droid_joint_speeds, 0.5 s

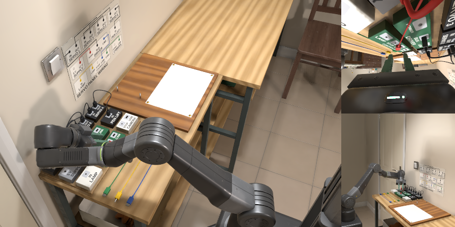R joints -17 55 49 -35 112 -49, 635 -5 80, -37 -67 -65, 89 -46 -2, 29. Torso joints 251. Base. Camera 99 615 1045, 27 -63 -72, -91 -40 1

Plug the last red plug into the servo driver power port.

[0.02, -0.02, 0.18, 0.00, -0.18, 0.05, 0.74, 0.000, 0.000, 0.000, 0.000]
